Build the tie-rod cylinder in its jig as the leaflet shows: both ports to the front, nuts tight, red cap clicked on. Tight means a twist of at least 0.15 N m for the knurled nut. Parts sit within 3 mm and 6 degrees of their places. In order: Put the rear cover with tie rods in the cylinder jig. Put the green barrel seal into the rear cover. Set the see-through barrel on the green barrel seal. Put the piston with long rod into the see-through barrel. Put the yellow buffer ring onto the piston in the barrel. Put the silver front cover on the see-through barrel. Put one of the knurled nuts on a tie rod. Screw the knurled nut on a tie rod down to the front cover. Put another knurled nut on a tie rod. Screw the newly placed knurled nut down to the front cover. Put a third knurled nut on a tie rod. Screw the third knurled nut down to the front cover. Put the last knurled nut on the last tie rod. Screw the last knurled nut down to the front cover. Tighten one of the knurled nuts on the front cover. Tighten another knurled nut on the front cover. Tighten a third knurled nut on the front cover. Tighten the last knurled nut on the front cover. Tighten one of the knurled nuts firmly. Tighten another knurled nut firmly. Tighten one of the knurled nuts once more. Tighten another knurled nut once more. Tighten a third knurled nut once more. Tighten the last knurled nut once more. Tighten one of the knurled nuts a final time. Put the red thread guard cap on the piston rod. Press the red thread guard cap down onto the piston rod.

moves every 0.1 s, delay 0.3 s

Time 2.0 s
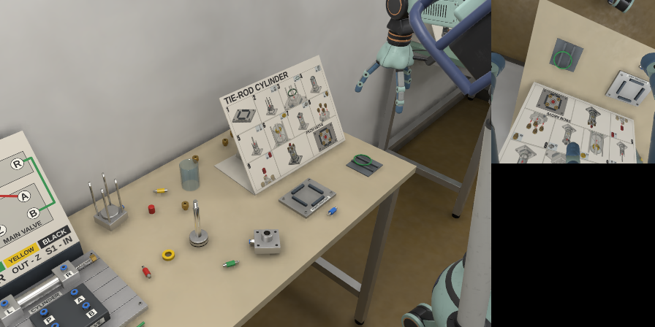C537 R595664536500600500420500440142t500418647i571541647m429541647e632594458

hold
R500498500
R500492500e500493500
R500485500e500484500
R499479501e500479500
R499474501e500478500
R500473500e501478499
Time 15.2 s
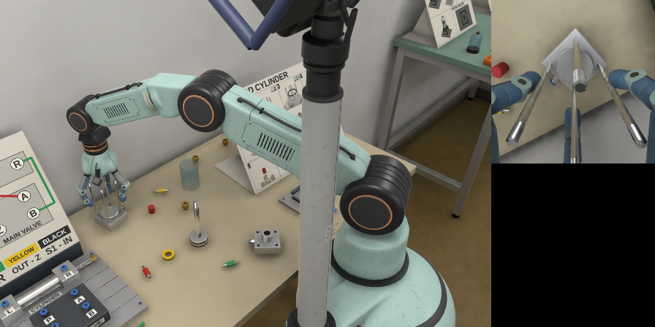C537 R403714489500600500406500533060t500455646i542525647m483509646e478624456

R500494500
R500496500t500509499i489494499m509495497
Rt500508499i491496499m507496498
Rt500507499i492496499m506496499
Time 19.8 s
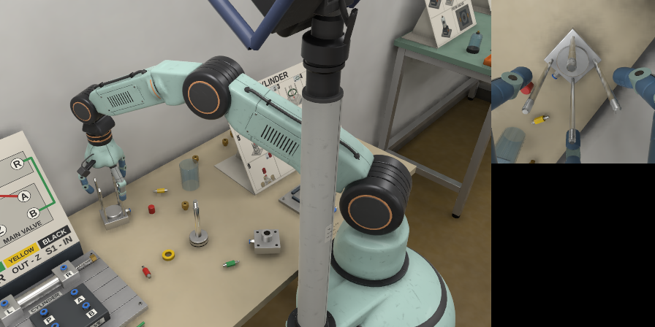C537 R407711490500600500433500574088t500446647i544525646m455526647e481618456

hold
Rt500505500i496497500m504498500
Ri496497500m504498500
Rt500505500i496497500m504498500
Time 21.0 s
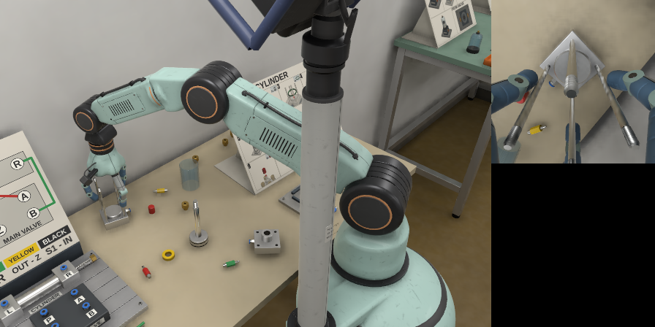C537 R407714490500600500432500574077t500451647i541524647m463521647e480619457

Rm505497500
Rm505497500
Rm505497500
Rm505497500
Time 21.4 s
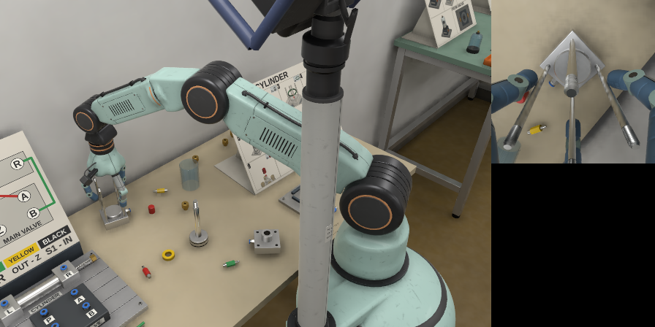C537 R407714490500600500432500574072t500451647i541524647m469518647e480619457

Rm505497500
Rm505497500
Rm505497500
Rm505497500
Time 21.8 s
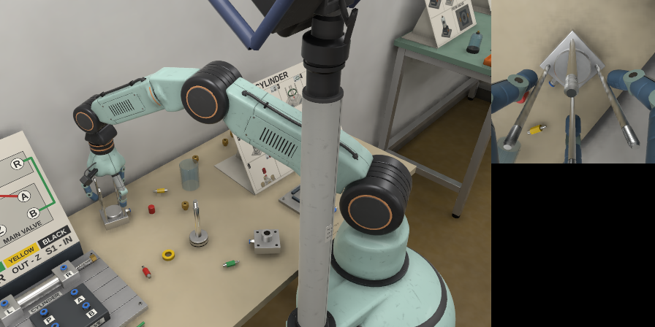C537 R407714490500600500432500574068t500451647i541524647m475515647e480619457

Rm505497500
Rt500501500i498499500m502499499
Rt500505500i494497500m506496497
Rt500509499i489494499m510494495
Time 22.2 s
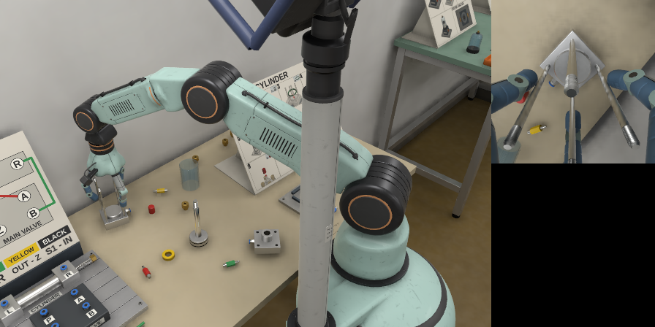C537 R407714490500600500432500574064t500451647i542524647m480511648e480619457

Rt500510499i487493498m512493494
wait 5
R500499500
R500498500
R500497500
R500495500
R500494500
R500494500
hold
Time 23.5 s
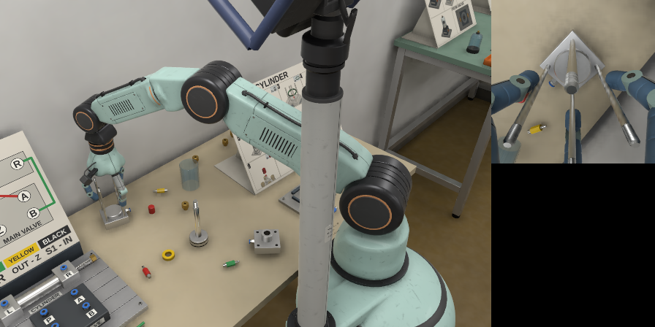C537 R407713490500600500432500574060t500453647i540523647m481511646e481619457

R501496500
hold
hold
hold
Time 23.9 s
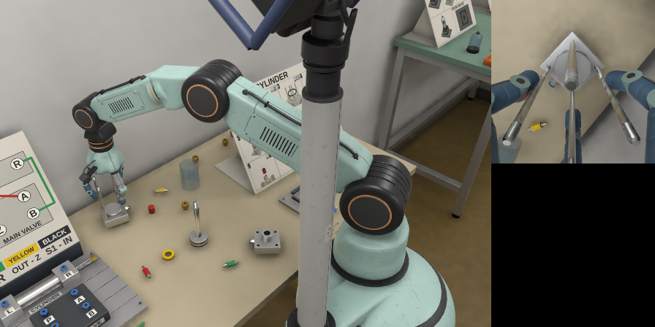C537 R407712490500600500432500574060t500453647i540523647m481511646e481618456

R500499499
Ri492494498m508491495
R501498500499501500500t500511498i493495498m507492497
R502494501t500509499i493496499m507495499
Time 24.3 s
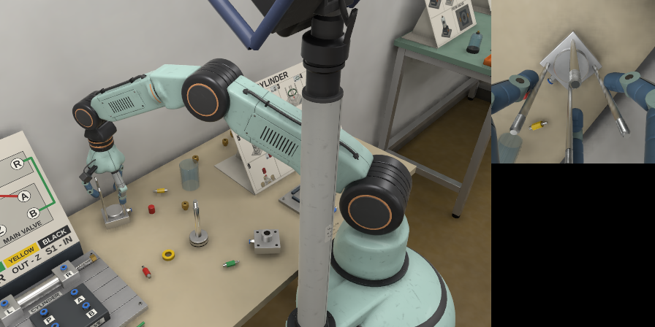C537 R407711490500600500432500574049t500455647i532519645m489510644e481617456

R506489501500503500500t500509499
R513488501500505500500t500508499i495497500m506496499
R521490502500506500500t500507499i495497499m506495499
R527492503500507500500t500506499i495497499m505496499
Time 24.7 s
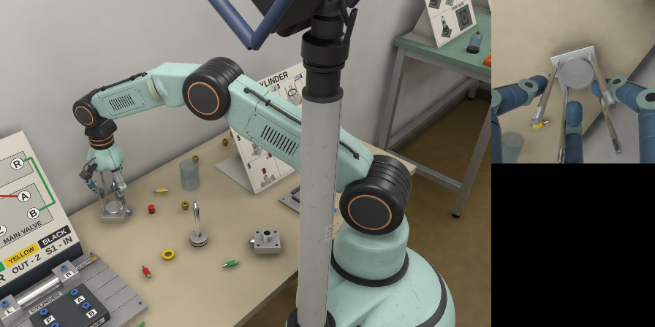C537 R408709490500600500434500575028t500466645i524514644m496504642e482615456

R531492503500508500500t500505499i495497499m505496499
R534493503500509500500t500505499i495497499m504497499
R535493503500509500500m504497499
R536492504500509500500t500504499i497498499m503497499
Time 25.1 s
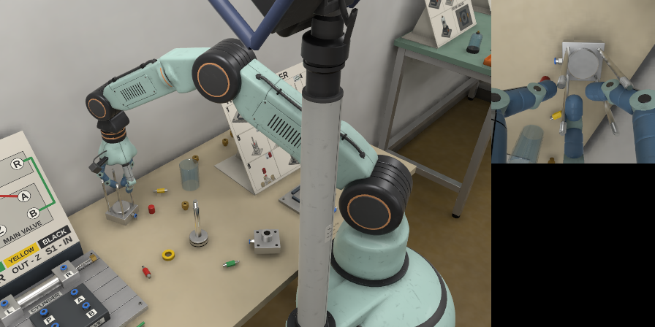C537 R419705491499600500442500582017t500474644i518511643m503500641e489604457

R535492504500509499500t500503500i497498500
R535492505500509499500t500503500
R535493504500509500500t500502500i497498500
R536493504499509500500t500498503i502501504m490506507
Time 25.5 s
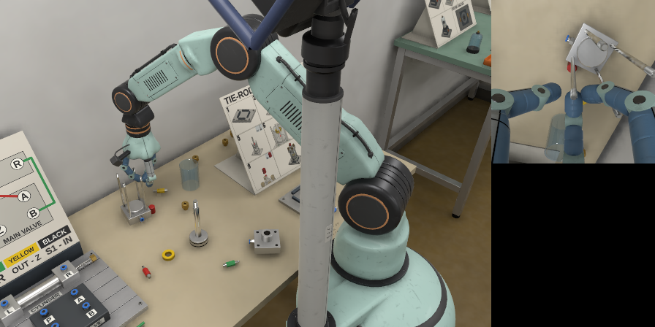C537 R434702492499600500454499589014t500479643i515508642m506496640e499593456

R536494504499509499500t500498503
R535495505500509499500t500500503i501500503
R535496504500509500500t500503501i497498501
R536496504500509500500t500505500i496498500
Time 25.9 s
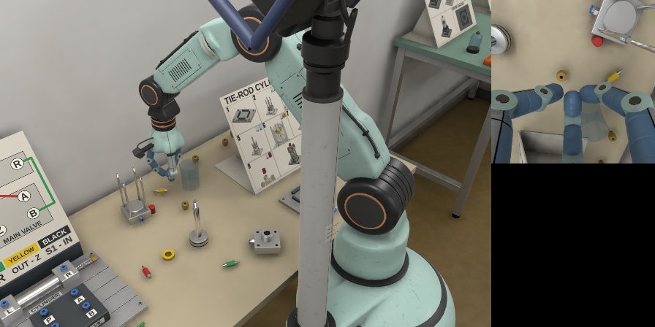C537 R449699494499600500466500594010t500478646i516509646m500500645e508584456

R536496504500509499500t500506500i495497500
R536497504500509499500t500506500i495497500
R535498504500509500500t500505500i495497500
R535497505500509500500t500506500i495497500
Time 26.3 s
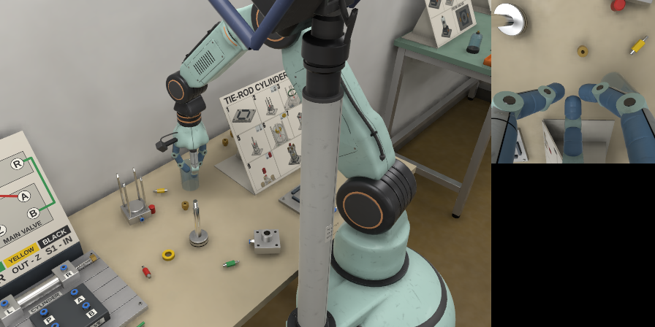C537 R467697496498600500481499598006t500484647i512507647m497502647e518578455

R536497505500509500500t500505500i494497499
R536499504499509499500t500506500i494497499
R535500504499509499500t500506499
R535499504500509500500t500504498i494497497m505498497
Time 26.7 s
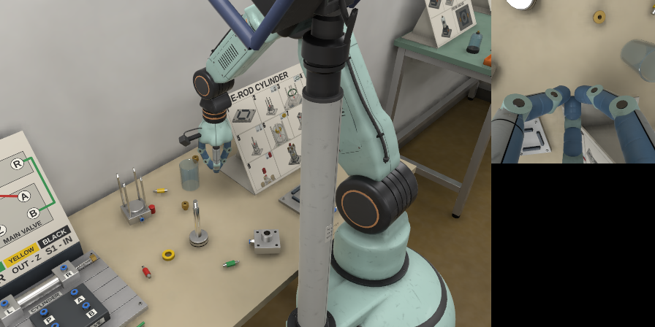C537 R481696498498600501493499600001t500489647i509505648m495502647e526573453

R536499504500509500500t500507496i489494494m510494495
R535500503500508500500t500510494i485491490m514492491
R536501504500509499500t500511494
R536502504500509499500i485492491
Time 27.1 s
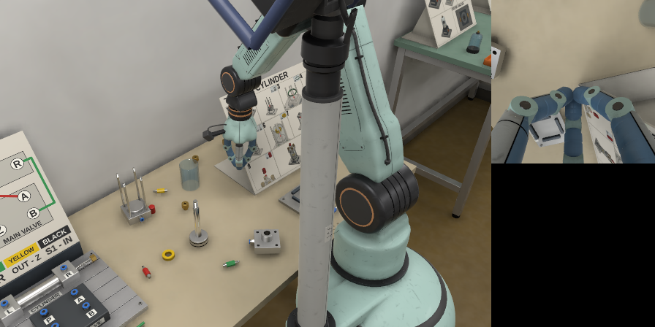C537 R496696500497600500507500600000t500492647i507504648m495503647e534570452

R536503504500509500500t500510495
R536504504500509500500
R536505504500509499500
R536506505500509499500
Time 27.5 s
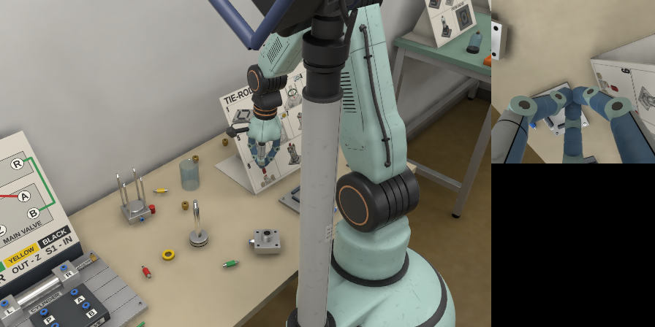C537 R512697501497600500520500598000t500492647i507503648m495503647e540568451

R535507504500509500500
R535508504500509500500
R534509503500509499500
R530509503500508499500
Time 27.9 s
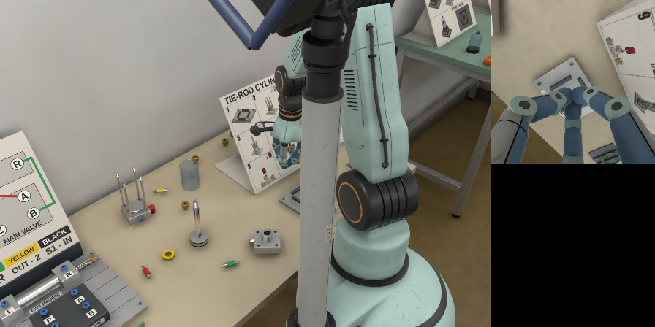C537 R527699503497600500533501594000t500492647i507503648m495503647e545568453

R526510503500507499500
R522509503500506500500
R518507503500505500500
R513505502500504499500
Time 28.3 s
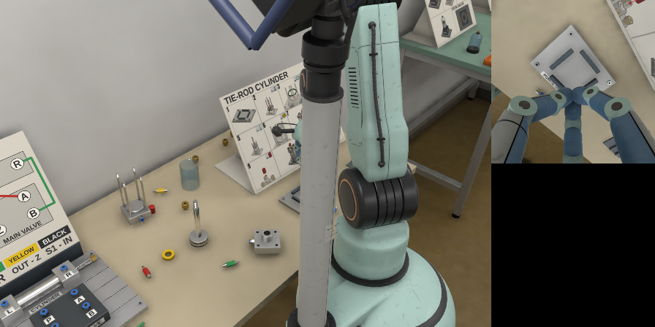C537 R540703504497600500544501590000t500492647i507503648m495503647e549569456

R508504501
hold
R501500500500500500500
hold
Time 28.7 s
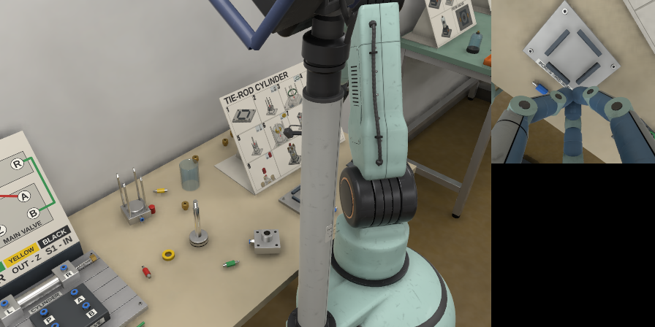C537 R546706505497600500550501587000t500492647i507503648m495503647e551570459

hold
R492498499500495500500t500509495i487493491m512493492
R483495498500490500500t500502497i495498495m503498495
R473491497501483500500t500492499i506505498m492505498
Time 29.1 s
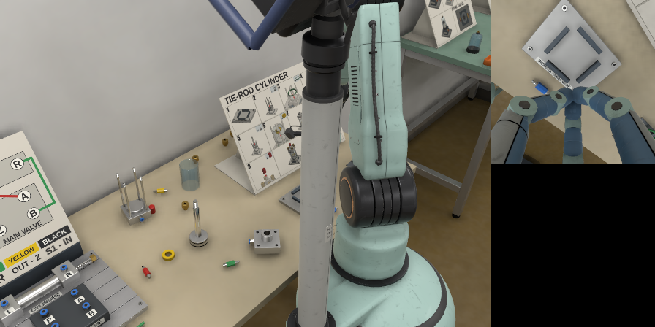C537 R546706505497600500549501587000t500492647i507503648m495503647e551570459

R465488497501478500500t500487500i511508499m487508500
R457485496501473500500
R453484495500470500500i508504501
R451484495500468500500
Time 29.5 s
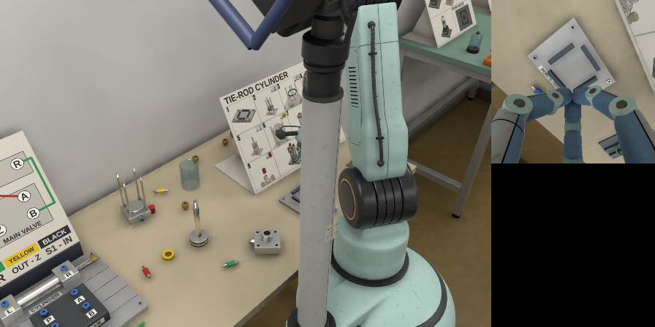C537 R536702504497600501528500596010t500485646i511506645m490506645e548568455

R450484495500468500500
R450484495500468500500
R449486495500468500500
R449488495500468501500
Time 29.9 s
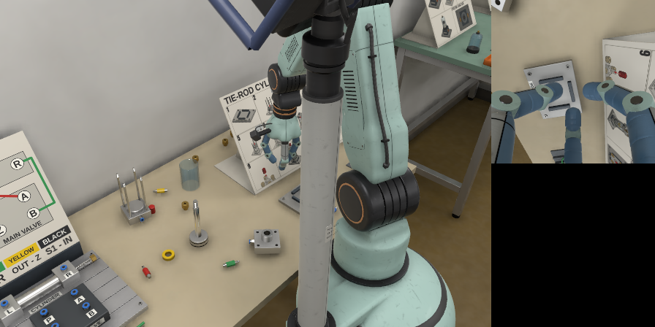C537 R515695502499600500481499598026t500479647i518510646m482510647e542567450

R449490495500469501500
R448492495500468501500
R449494495500469500500
R448495495500468500500
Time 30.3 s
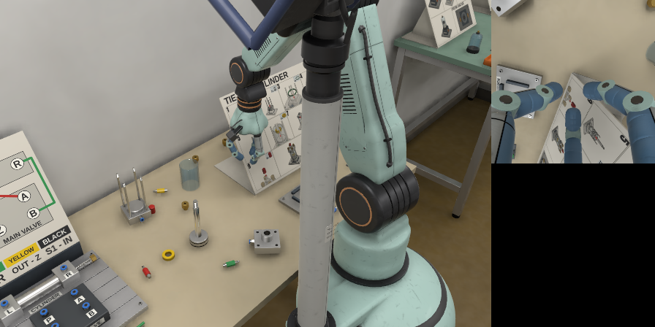C537 R493689500499600500438499578026t500479647i518510646m482510647e534569450

R448497495500469501500
R448499495500469501500
R448500495500469500500
R448501495500468500500
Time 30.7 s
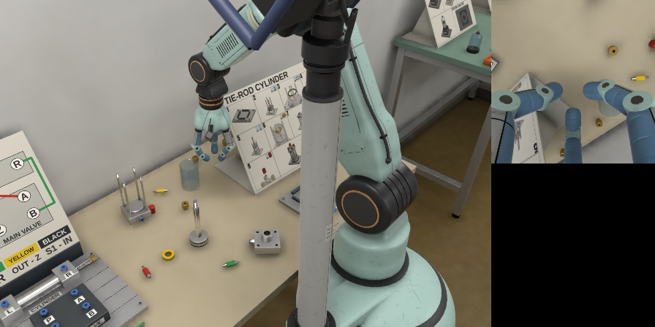C537 R470687498499600500408499540026t500479647i518510646m482510647e524574452

R447502495500468501500
R448503495500468501500
R449504495500469501500
R449505495500469501500
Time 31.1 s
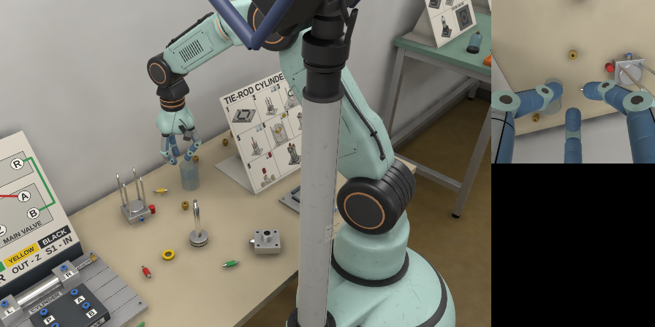C537 R447687496500600500400500493026t500479647i518510646m482510647e510582454

R450506496501470501500
R456506496501473501500
R462506496500476500500
R472505497500482500500
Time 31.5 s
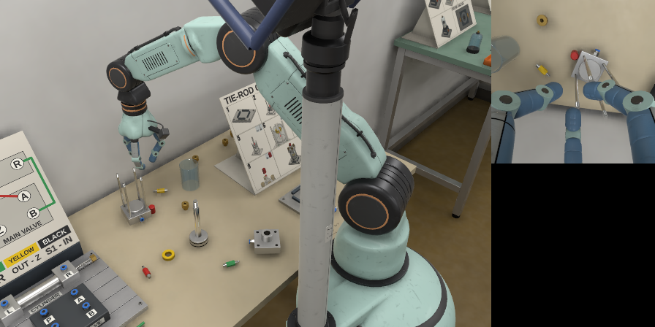C537 R425689494500600500414500449026t500479647i518510646m482510647e496595456

R481505498500489501500
R491502499500495501500
hold
hold
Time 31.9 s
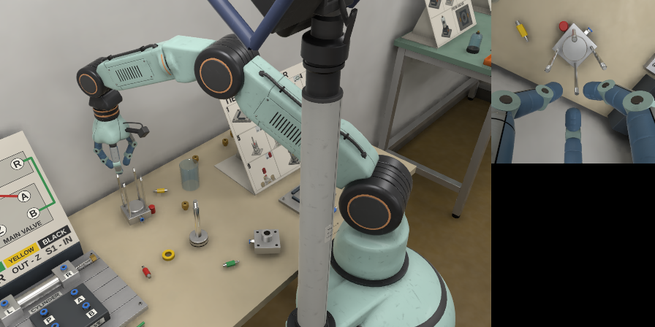C537 R412692492501600500432500427026t500479647i518510646m482510647e487606456

hold
hold
R499507500
R498514500
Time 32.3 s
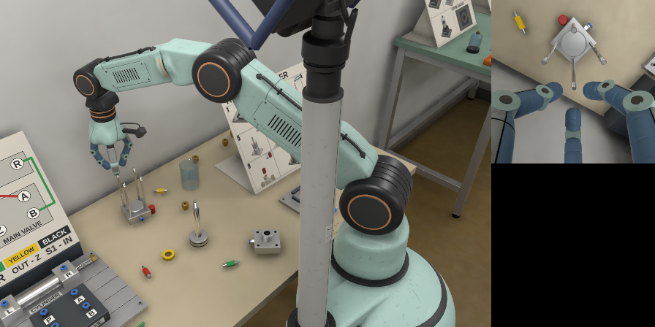C537 R411692492500600500433500426026t500479647i518510646m482510647e487607456

R498523499
R499528499
R500531500
R500529500
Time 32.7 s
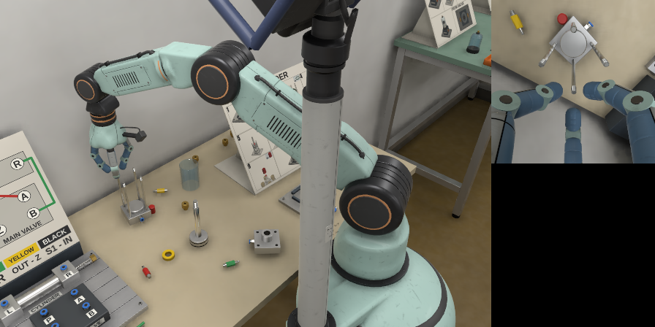C537 R410699492500600500433500426026t500479647i518510646m482510647e485609456

R501524500
R501518500
R502513500
R502510499
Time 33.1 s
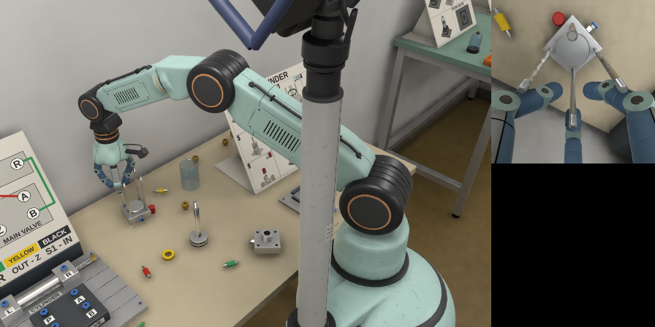C537 R411709492500600500433500426026t500479647i518510646m482510647e483614457

R501505500
hold
R500500500
Rt500505500i496498500m505497500
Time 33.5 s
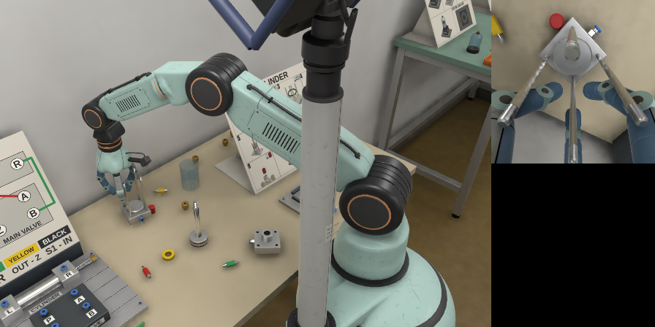C537 R411714492500600500433500426026t500479647i518510646m482510647e483615458

hold
Rt500505500i496498500m505497500
Rt500505500i496498500m505497500
Rt500505500i496498500m505497500
Rt500505500i496498500m505497500
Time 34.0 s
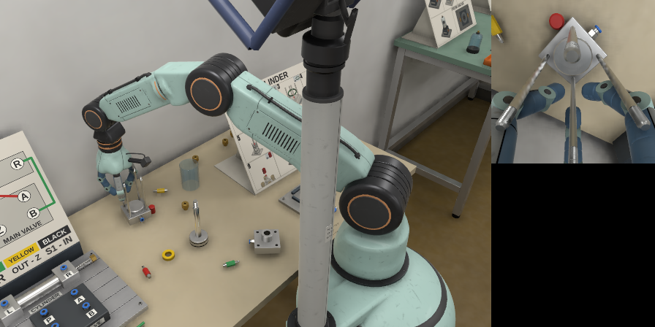C537 R411714492500600500433500426017t500484647i515508646m486508647e483615458

Rt500505500i496498500m505497499
Rt500505500i496498500m505497499
Rt500501500i495497500m505497500
Ri495497500m501500500
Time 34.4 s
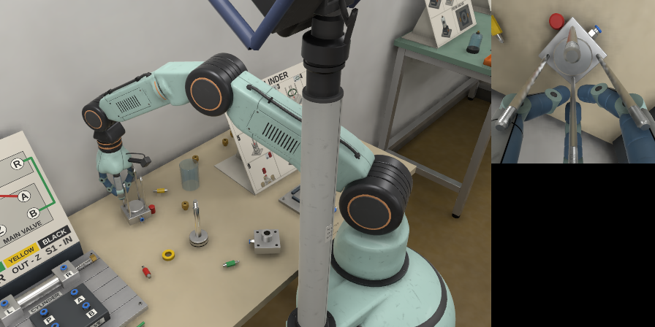C537 R411714492500600500433500426005t500489647i511506647m492505647e483615458

Rt500504498i496498498m505497497
Rt500510495i491495493m511493492
Rt500512494i489494492m514492491
hold
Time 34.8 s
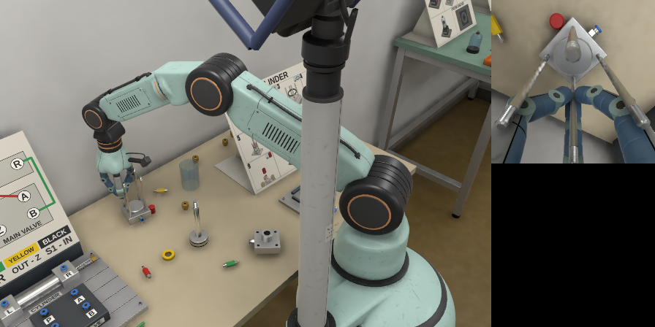C537 R411714492500600500433500426002t500490647i508504647m493504647e483615458

hold
Rm512492492
Ri489493493
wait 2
R500499500
R500498500
R500496500
R500495500
R500494500t500511494i487493492m514491490
R500494500t500513493i486492490m516490489
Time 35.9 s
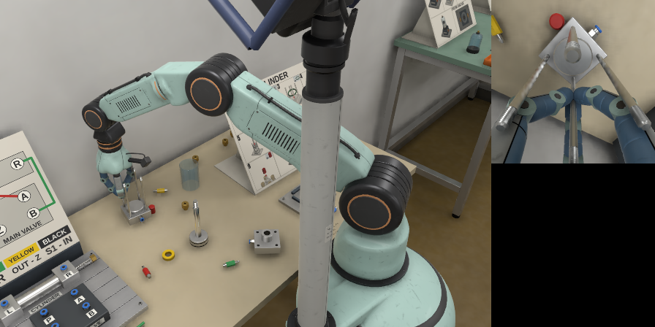C537 R411714492500600500433500426001t500491647i508504646m494504647e483615458

R500494500t500514492i484491489m517489488
R500494499
hold
R500498500
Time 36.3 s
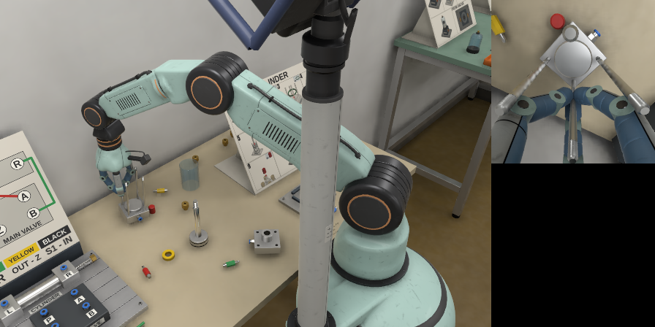C537 R411712492500600500433500426000t500492647i508504646m494504647e483614458

hold
hold
R499500500
R498501500
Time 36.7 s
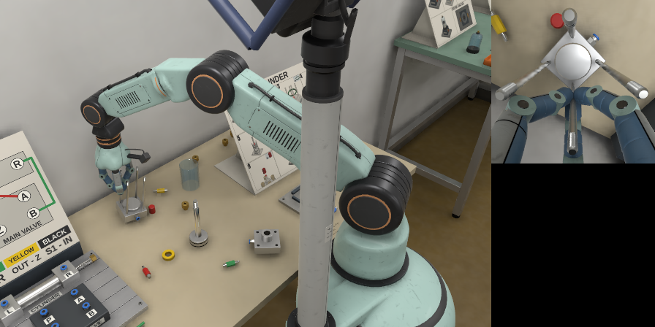C537 R411711492500600500433500426000t500491647i508504646m494503646e483614458

R496502501
R495503501
R495504501
R495504501
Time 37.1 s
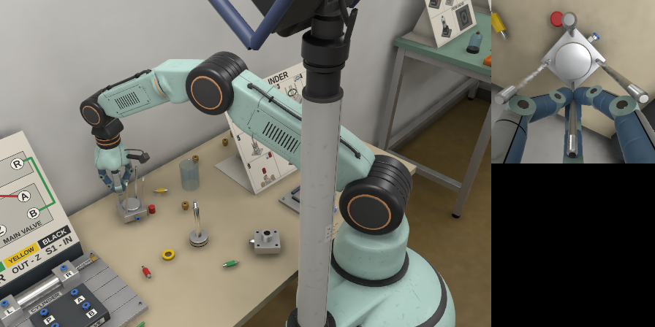C537 R410711492500600500433500426000t500491647i508504646m494503646e483615458

R496504501
R497504501t500511494i488493492m512492491
R498502500t500504499i496497498m504497498
Rt500499500i501501500m499500500
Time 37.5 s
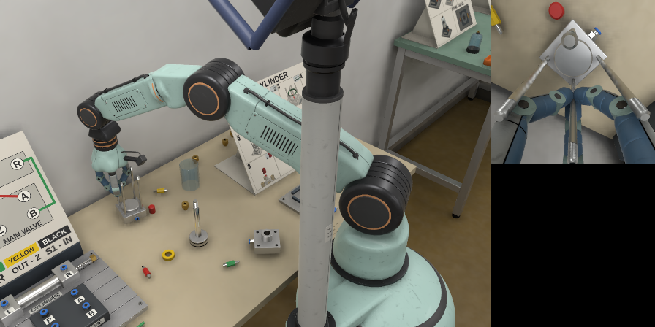C537 R408713492500600500433500426000t500492647i508504646m494503646e481619458

R500500500t500497500i503502500m497502500
Rt500495499i504503499m496503499
Rt500488499i511506500m488507499
Rt500490500i508505500m490506500
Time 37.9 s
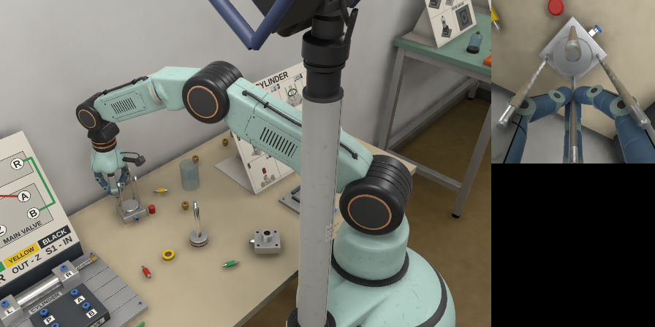C537 R408714492500600500433500426004t500489647i509505647m492504647e481620458

Rt500494500
hold
hold
hold
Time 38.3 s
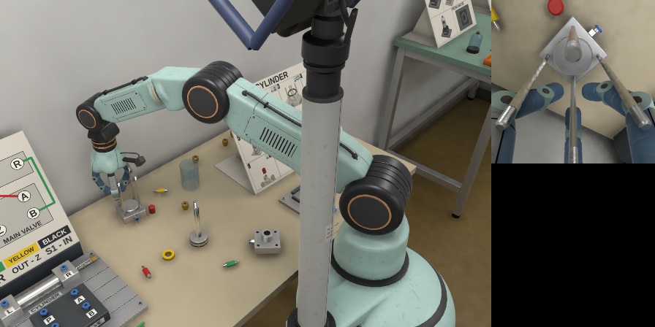C537 R408714492500600500433500426025t500479647i518510646m482510646e481620458

R499498500
R497496500
R498490500
R500484500
R500478500
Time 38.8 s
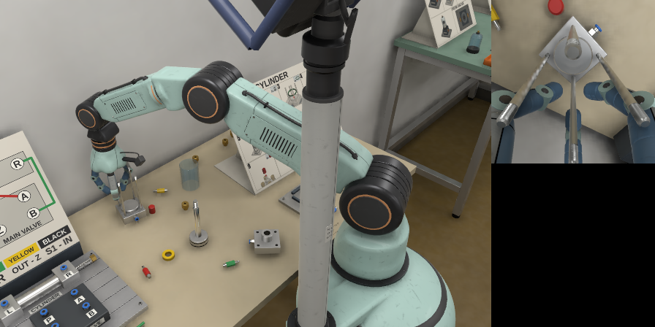C537 R407713493500600500433500426027t500479646i518511646m481511646e481620458

R500476500
R499474500
R500474500
R500474500499501500500
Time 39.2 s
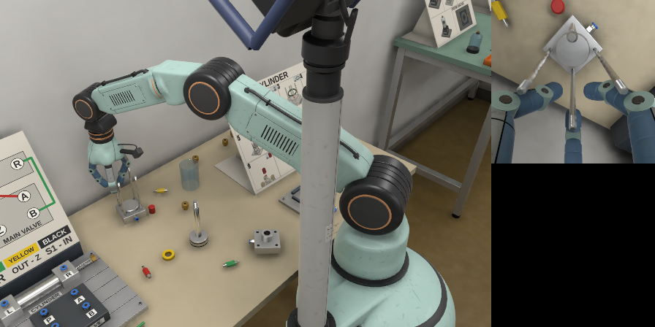C537 R407704493500600500433500426027t500479646i518511646m481511646e482616457

R501476501498503500500
R503481503496507500500
R506488505494512501500
R510493508491516501500
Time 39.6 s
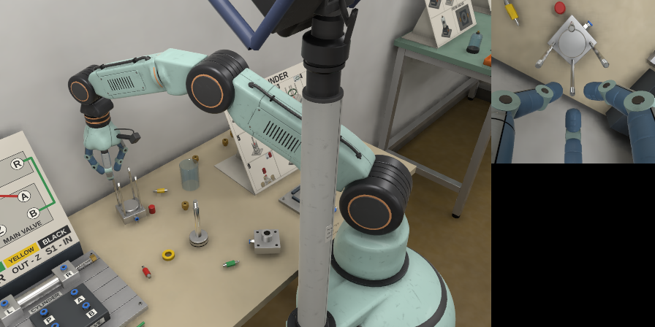C537 R407693493500600499431499428027t500479646i518511646m481511646e484612457

R515497510489518500500
R517501512488520499500
R518504512488520498500
R514504509490516498500
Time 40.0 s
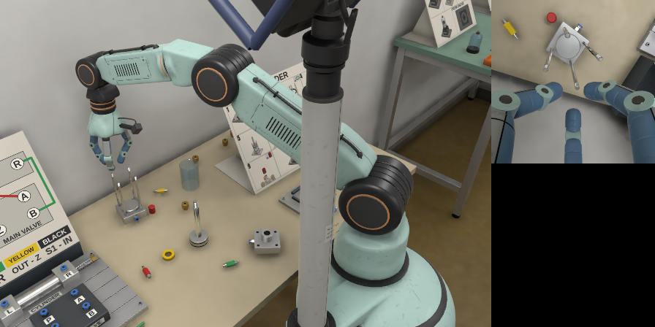C537 R411690495497599487417490445027t500479646i518511646m481511646e487611461

R509503506493511499500
R505502503
hold
R500499500500500500500
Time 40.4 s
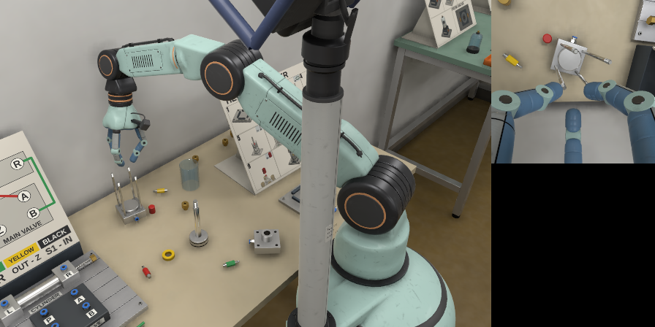C537 R417691499494596474406486469027t500479646i518511646m481511646e490612467

hold
R500501500
R500508500500501500500
R500517500500502500500
R501526500
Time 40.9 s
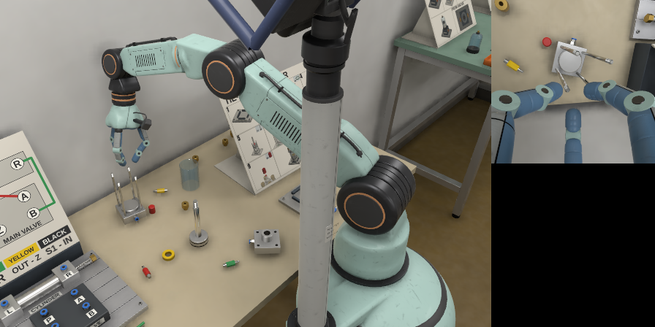C537 R417691499494596473406486470027t500479646i518511646m481511646e491612468

R501531501
R500534501
R500533500
R500528499
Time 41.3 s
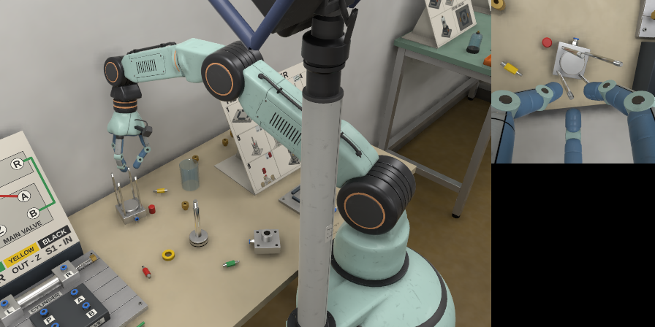C537 R418700499494596473405486471027t500479646i518511646m481511646e490615469

R500521500
R500516501
R500512502
R500506501
